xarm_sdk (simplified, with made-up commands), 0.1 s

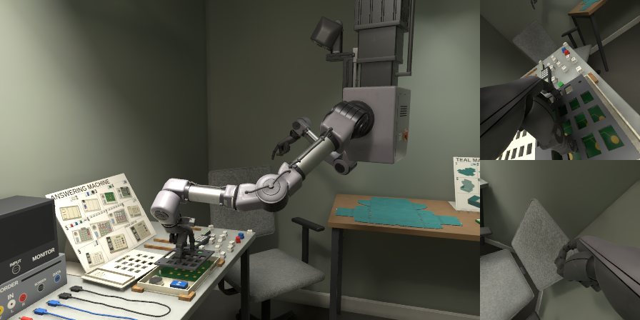R 592 -425 258, 0 0 -100, 100 0 0, 0, tips 33 78 94, 26 110 121, 5 40 64, -11 37 59, -27 36 54. L 477 526 56, 0 0 -100, -36 93 0, 55, tips 14 1 124, 25 -92 126, 5 -45 63, -12 -43 56, -28 -40 51. Base. Camera -324 1389 543, 55 -82 -14, -83 -55 -1
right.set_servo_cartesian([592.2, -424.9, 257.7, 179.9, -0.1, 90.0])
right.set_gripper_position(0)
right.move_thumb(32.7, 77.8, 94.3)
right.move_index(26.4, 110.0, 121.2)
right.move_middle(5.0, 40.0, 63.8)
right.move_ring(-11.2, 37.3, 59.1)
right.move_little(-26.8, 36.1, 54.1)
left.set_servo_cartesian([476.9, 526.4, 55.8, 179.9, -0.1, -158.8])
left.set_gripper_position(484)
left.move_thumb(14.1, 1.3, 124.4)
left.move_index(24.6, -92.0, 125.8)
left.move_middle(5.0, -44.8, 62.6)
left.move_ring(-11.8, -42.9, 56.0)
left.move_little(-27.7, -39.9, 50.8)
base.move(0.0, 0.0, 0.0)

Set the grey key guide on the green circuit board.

right.set_servo_cartesian([592.5, -425.0, 257.7, 179.9, -0.1, 90.0])
right.move_thumb(32.6, 77.8, 94.3)
right.move_index(26.7, 110.0, 121.2)
right.move_middle(5.0, 40.0, 63.7)
right.move_ring(-11.0, 37.4, 59.0)
right.move_little(-26.6, 36.2, 54.0)
left.set_servo_cartesian([476.9, 526.4, 56.0, 179.9, -0.1, -158.8])
left.set_gripper_position(351)
left.move_thumb(18.1, -22.7, 125.4)
left.move_index(22.6, -70.0, 125.9)
left.move_middle(5.0, -44.8, 62.5)
left.move_ring(-11.7, -43.0, 56.0)
left.move_little(-27.2, -39.1, 51.4)
base.move(0.1, -0.1, 0.0)
